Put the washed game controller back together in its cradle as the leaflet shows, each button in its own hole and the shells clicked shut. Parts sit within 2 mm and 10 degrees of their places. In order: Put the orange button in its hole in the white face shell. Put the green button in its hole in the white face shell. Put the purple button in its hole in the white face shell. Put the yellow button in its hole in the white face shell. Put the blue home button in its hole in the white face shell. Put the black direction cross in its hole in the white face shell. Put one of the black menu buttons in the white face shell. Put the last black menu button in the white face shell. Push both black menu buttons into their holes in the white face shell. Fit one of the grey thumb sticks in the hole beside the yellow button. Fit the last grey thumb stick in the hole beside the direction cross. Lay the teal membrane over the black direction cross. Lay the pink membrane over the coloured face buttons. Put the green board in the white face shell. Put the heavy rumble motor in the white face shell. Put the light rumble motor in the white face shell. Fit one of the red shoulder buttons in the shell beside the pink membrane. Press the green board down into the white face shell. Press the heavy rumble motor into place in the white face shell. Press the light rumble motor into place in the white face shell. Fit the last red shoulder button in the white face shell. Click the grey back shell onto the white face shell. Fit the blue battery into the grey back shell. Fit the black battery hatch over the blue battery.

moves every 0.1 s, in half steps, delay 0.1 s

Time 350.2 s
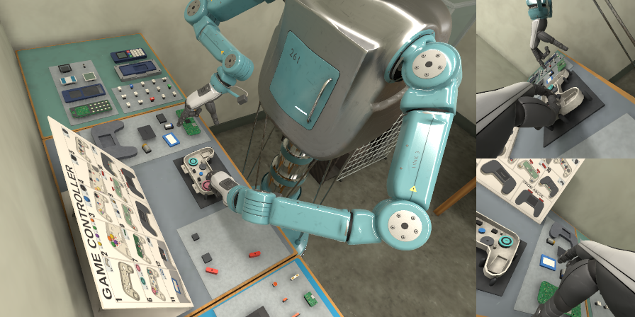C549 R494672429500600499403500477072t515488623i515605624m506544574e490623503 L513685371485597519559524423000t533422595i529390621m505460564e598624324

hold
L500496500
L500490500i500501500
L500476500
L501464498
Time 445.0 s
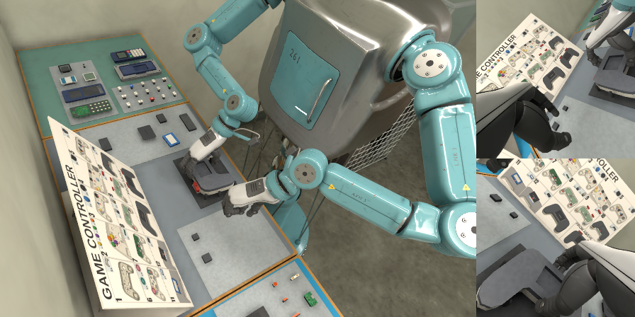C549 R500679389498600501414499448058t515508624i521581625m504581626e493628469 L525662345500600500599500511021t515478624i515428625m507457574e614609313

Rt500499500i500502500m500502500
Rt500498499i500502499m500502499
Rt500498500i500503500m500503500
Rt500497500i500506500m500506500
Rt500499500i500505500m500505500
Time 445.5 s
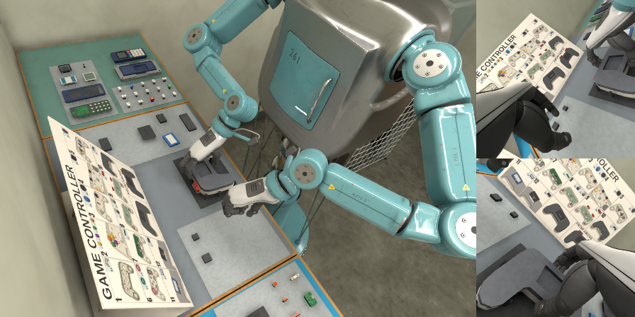C549 R500679389498600502414499448064t515505624i521584625m504584625e493628469 L525662345500600500599500511021t515478624i515428625m507457574e614609313

hold
Rt500501500
hold
hold
R500492500
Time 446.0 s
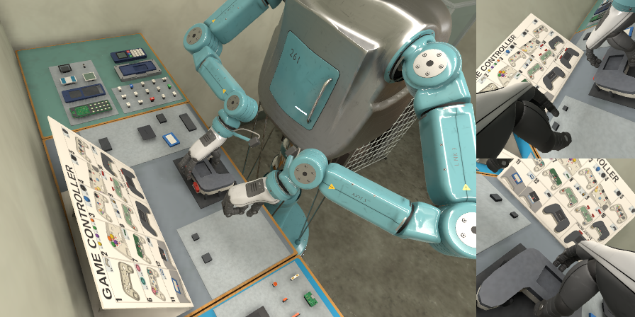C549 R500679389498600501414499448069t515505624i521589625m504589625e493628469 L525662345500600500599500511021t515478624i515428625m507457574e614609313

R500478500
R500472500e489488495
R500476500
R500484500
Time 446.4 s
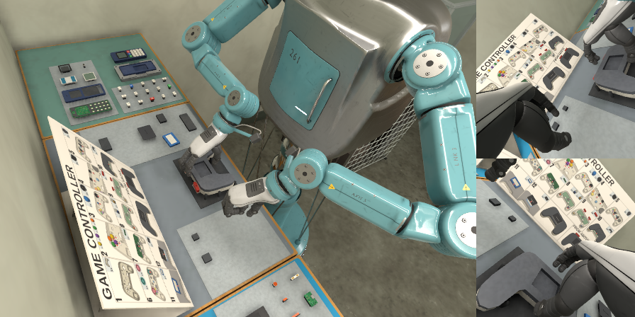C549 R500675389498600501414499448069t515505624i521589625m504589625e491627468 L525662345500600500599500511021t515478624i515428625m507457574e614609313

R500492500
hold
R500500500
hold
Ri500501500m500499500
Rt500496501i498505501m500487496
Rt500490500i496511500m500466481
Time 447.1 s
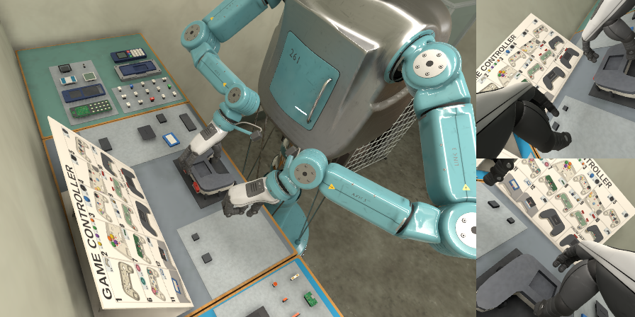C549 R500673389498600501414499448069t515505624i521589625m504589625e491626468 L525662345500600500599500511021t515478624i515428625m507457574e614609313

Rt500486499i495511499m501461463
Rt500487498i496511498m502471460
Rm502488473
Rt500497499
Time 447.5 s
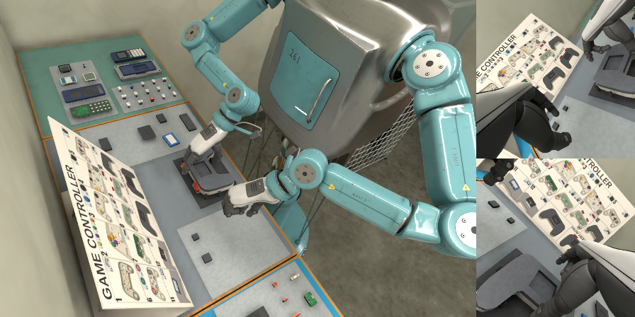C549 R500673389498600501414499448069t515491624i516602625m505547590e491626468 L525662345500600500599500511021t515478624i515428625m507457574e614609313

Rm500499494
Rm500500495
R499500502t500507502i500492502
R490500513t500513502i500486502
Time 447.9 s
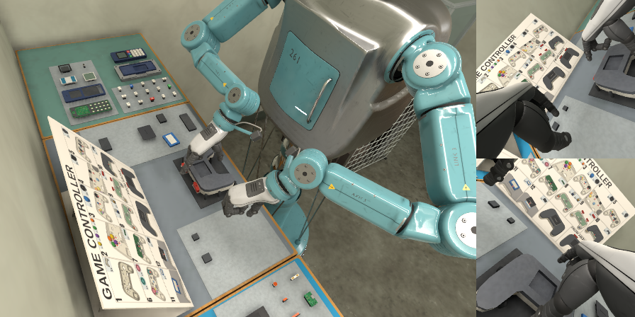C549 R500673389498600501414499448072t515488623i515606624m506543576e491626468 L525662345500600500599500511021t515478624i515428625m507457574e614609313

R479500527t500515500i500484498
R465502546498496499500t500512497i500488494
R453504562499494497500t500509491i500489486
R444504573501494498500t500511484i500489485e471470590
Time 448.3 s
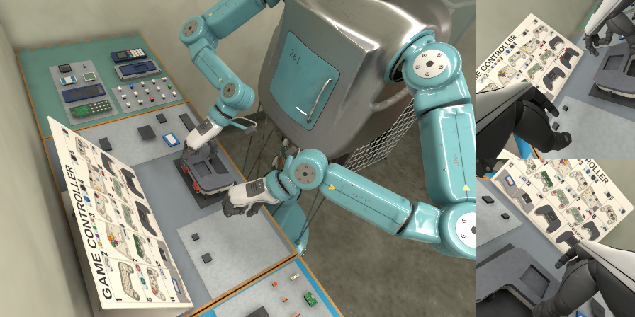C549 R496673394498600501415499447047t515504624i516587623m506544574e488625475 L525662345499600500599500511021t515478624i515428625m507457574e614609313

R441504577500494500500t500509486i499497493e474464592
R441504577498494499500t500504491i501497495e483462597
R441506577499494497500t499500500i500501500e491462595
R443510575499494497500t500502501i501497498m500500499e499462586
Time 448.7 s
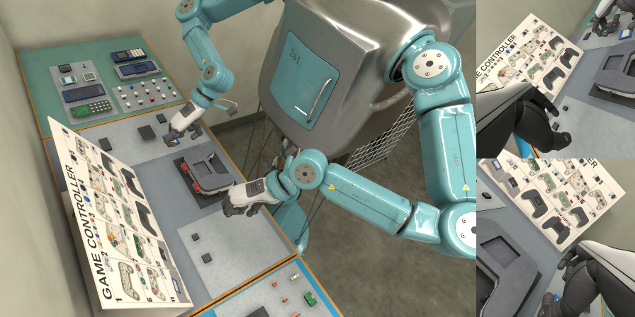C549 R484674411499600500418499443031t516515608i516578610m506544574e483618495 L525662345500600500599500511021t515478624i515428625m507457574e614609313

R448518569498494499500t500501500i500501500m499500500e504466575
R462526552500496500500t500503498i500499499m500500499
R476532532t500500498m500500501
R488530516t500499500
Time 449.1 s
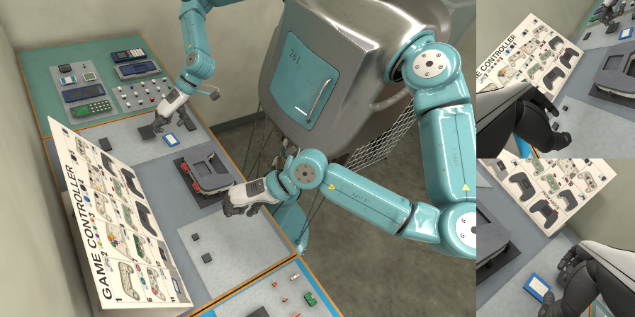C549 R473678425500600500420500440029t516516608i516577608m506544574e484611511 L525662345500600500599500511021t515478624i515428625m507457574e614609313

R497522505t501503499i501497499m500500498
R502512501t500501499i500500499m501500500
Rm500500501
Ri500501500m500500501
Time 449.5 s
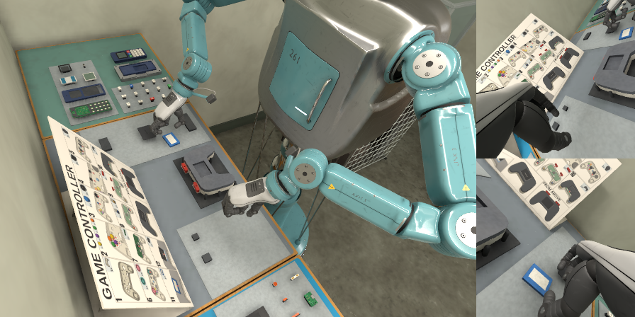C549 R472683427500600500420500440026t516518607i517575607m506544573e485612512 L525662345500600500599500511021t515478624i515428625m507457574e614609313

hold
R502500497
R510512487
R515524479500498500500
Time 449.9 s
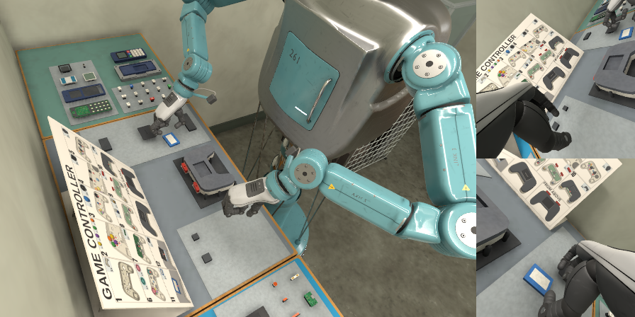C549 R472683426500600500420500440028t516518606i516576607m506544574e485612512 L525662345500600500599500511021t515478624i515428625m507457574e614609313

R510526483
R505524491
R502520497
R500512500
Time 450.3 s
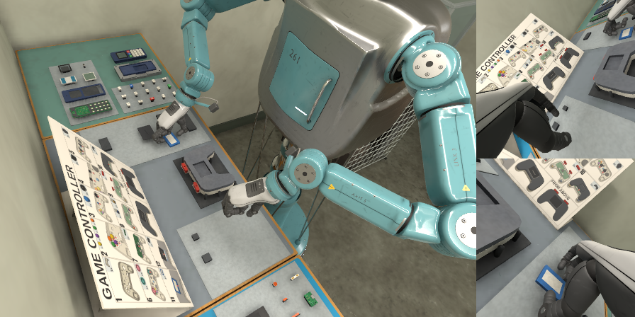C549 R474689423500600500421500439028t516518606i516576607m506544574e486616508 L525662345500600500599500511021t515478624i515428625m507457574e614609313

R500506500
hold
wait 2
Rt501505500i500495500
hold
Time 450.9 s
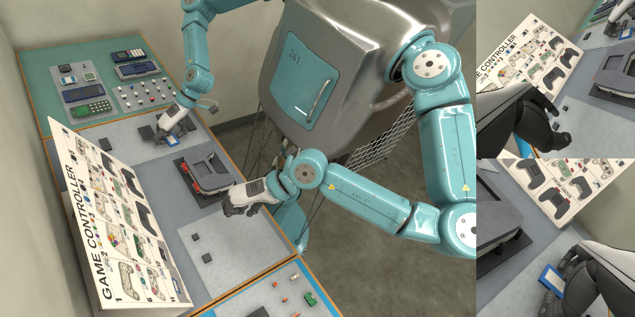C549 R474690423500600500421500439028t516518606i516576607m506544574e486617508 L525662345500600500599500511021t515478624i515428625m507457574e614609313

Ri500495500
Ri500496501
Rt500501500i500496501
Ri500501500
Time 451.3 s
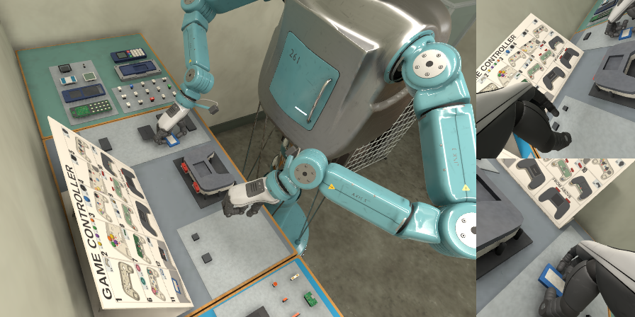C549 R474690423500600500421500439020t517522606i517570607m506544574e486617508 L525662345500600500599500511021t515478624i515428625m507457574e614609313

Rt500499500i500499499
Rt500501499i501497498m500500497
R500496500
R500488500t500503499i500496499m500500497
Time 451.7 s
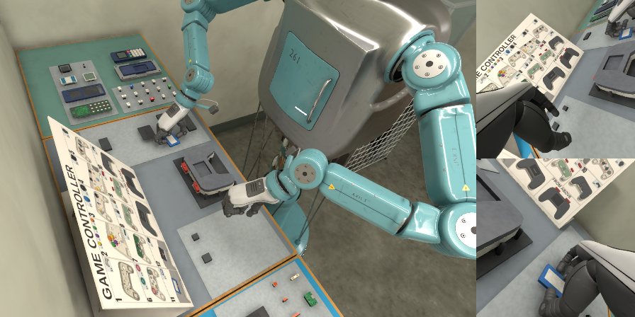C549 R474690423500600500421500439019t517522606i517569607m506544572e486617508 L525662345500600500599500511021t515478624i515428625m507457574e614609313

R500476500m500500497
R502466501t500504499i500495499m500500497
R500466500i501494499m500500497
R500474500m500500497
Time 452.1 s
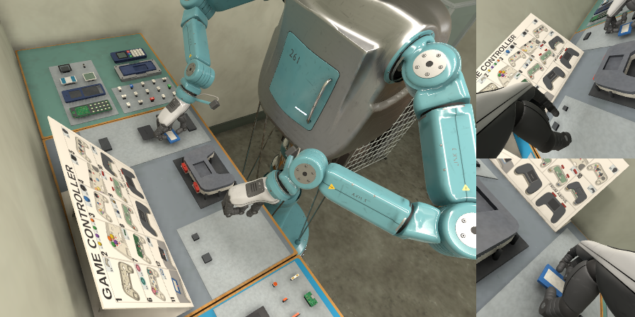C549 R474684423500600500421500439019t517523607i517569608m506544569e486615509 L525662345500600500599500511021t515478624i515428625m507457574e614609313

R500484500m500500497e493486500
hold
Rm500500497
hold
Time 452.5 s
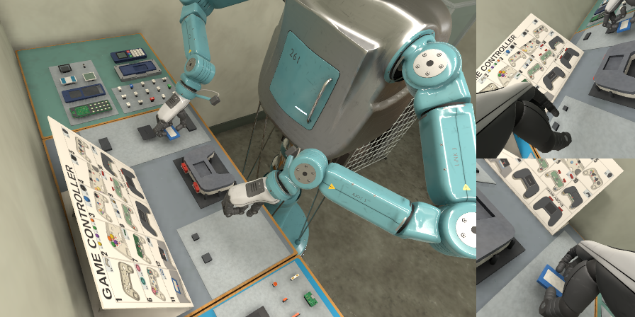C549 R474681423500600500421500439019t517523607i517569608m506544565e484613509 L525662345500600500599500511021t515478624i515428625m507457574e614609313

R500500500
R501490498m500501499
R504474493
R517466475501502498500
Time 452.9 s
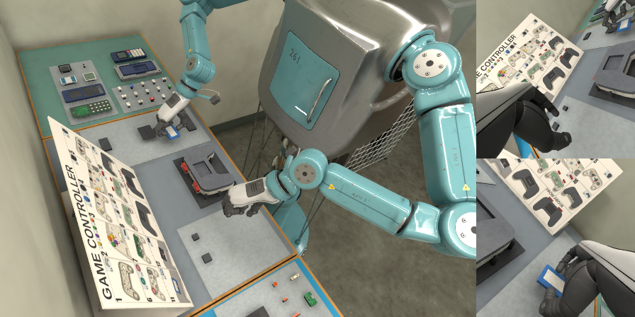C549 R474680423500600500420500439019t517523607i517569608m506544563e484613509 L525662345500600500599500511021t515478624i515428625m507457574e614609313

R538470446503504495500
R556480424503504490500
R566492414505506489500e499532398
R568498412506506490500e507530389
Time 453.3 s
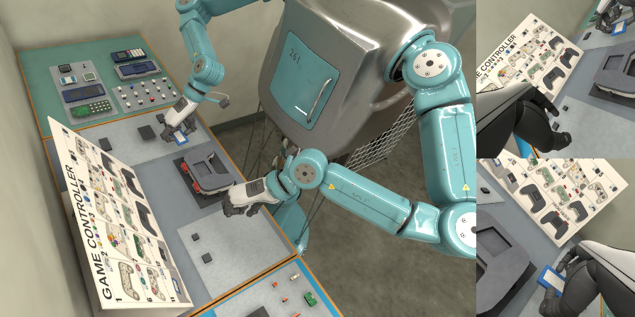C549 R484675411505600502419505442019t517523607i517569608m506545563e483616499 L525662345500600500599500511021t515478624i515428625m507457574e614609314

R564502415505506491500e516528393
R557502425505506491500e521522408
R551502440504504493500e522516425
R536504456
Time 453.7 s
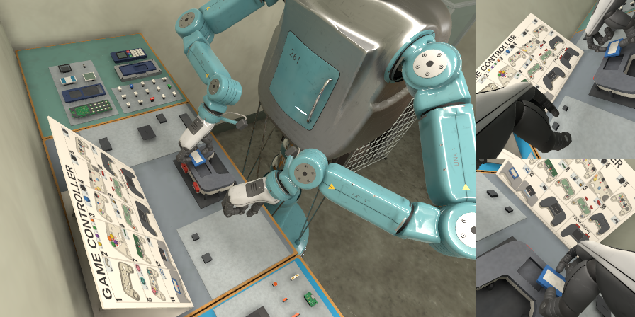C549 R497675394512599506417513446019t517523607i517569608m506545563e486622476 L525662345500600500599500511021t515478624i515428625m507457574e614609313

R522510476
R509510489498500499500
hold
hold
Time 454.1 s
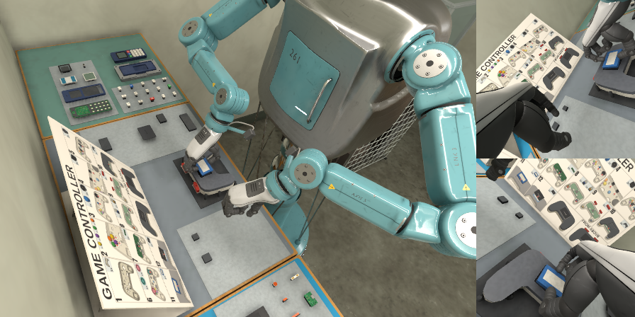C549 R501677389513599506417514446019t517523607i517569608m506545563e489624469 L525662345500600500599500511021t515478624i515428625m507457574e614609314

hold
R499504502500506500500
R500508504499510502500
R501508503
R500508500
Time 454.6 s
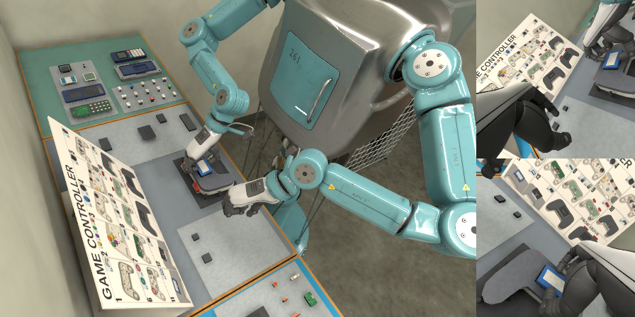C549 R501677389513599505415514449019t517523607i517569608m506545563e490625469 L525662345500600500599500511021t515478624i515428625m507457574e614609313

R498506496
R498502496
R498500496
R498500496
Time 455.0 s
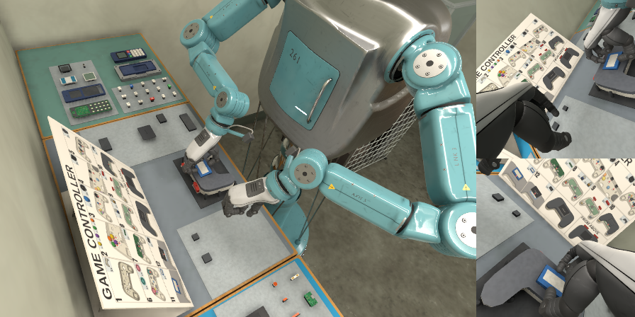C549 R501679389513599505415513450019t517523607i517569608m506545563e490625468 L525662345500600500599500511021t515478624i515428625m507457574e614609313

R498502499492500502500
R501504503482500506500
R501506505480500506500
R501504505480500506500
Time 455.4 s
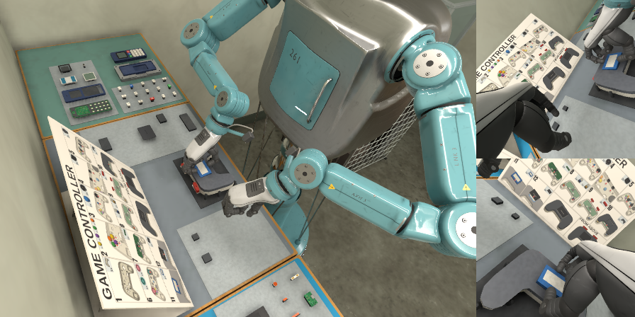C549 R501679388511599499414509449019t516523607i517569608m506545563e490626471 L525662345500600500599500511021t515478624i515428625m507457574e614609313

hold
hold
hold
R498500499499502497500
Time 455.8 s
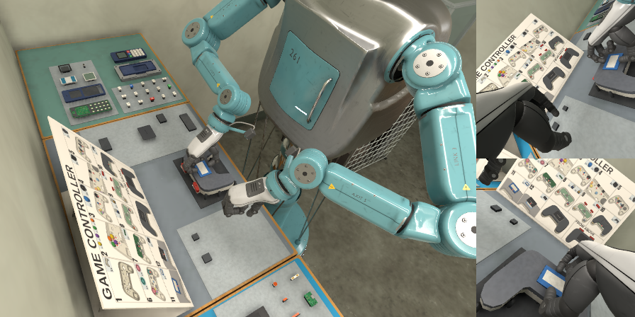C549 R501679389508599490414502448019t517523607i517569608m506545563e491628475 L525662345500600500599500511021t515478624i515428625m507457574e614609313

R497500501496502495500
R499500502494500494500
R500498500493500496500
R501498498495500497500
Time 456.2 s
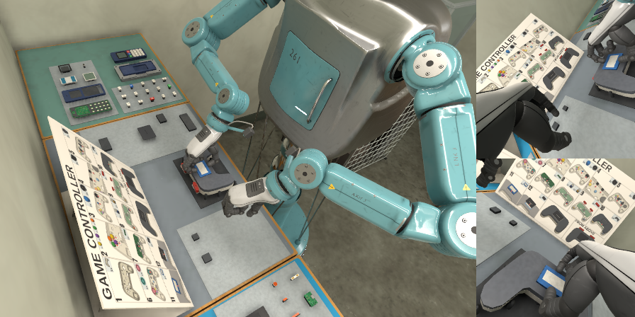C549 R501679389511599487414503449019t517523607i517569608m506545563e491628477 L525662345500600500599500511021t515478624i515428625m507457574e614609313

R502500497497500498500
R501500498495500497500
R499500497493500496500
R501502498495500497500e496496507
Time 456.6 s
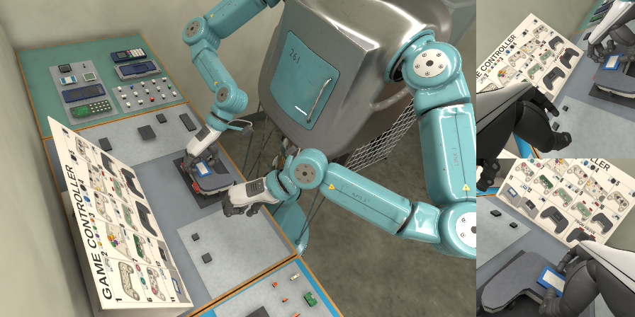C549 R501679388513598484414503449019t516523607i517569608m506545563e491628479 L525662345500600500599500511021t515478624i515428625m507457574e614609314

R500502500495500497500
hold
hold
Rt501502499i501496498
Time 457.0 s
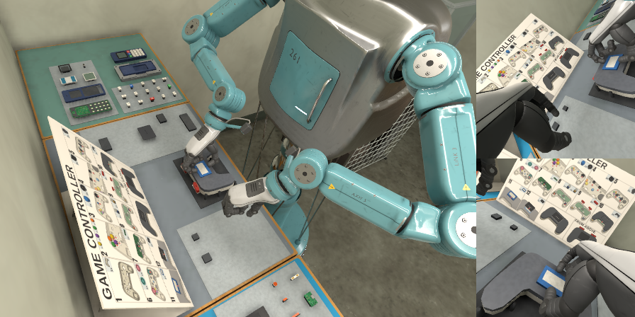C549 R501680388515597480414503449019t516523607i517569608m506545563e490627480 L525662345500600500599500511021t515478624i515428625m507457574e614609314

Rt500501500i500498500
Rt500499500i500501500
Rt500498500i500502500
Rt500497500i500503500
Ri500504500m500499503
R500500500t500499500m500499506
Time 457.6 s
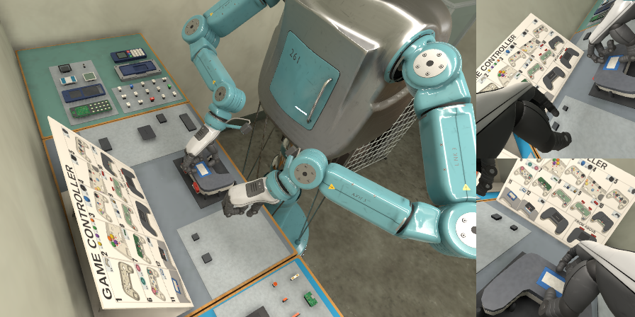C549 R501680388515597480414503449022t516521607i517571608m506545563e490627480 L525662345500600500599500511021t515478624i515428625m507457574e614609313

Ri499502499
hold
Rm500500502
R500500500502500501500m500500504
